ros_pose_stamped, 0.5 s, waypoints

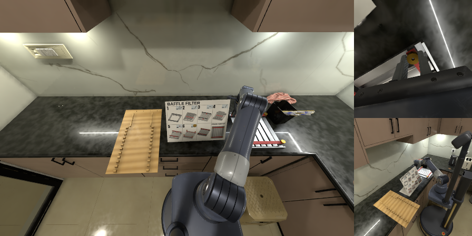R 642 -308 57, 0 0 -100, 97 -24 0, 24. Base. Head 0 52. Camera 18 153 787, 62 0 -78, 0 -100 0
pose: {position: {x: 0.6419, y: -0.3081, z: 0.0567}, orientation: {x: 0.787, y: 0.617, z: 0.000, w: 0.001}}
gripper: {position: 0.0242}
base: {forward: 0.0000, left: 0.0000, turn_left: 0.000}
head: {pan: 0.000, tilt: 0.899}

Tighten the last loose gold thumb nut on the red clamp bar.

pose: {position: {x: 0.6409, y: -0.3084, z: 0.0567}, orientation: {x: 0.993, y: 0.117, z: -0.001, w: 0.001}}
gripper: {position: 0.0002}
base: {forward: 0.0000, left: -0.0001, turn_left: 0.000}
head: {pan: -0.001, tilt: 0.898}
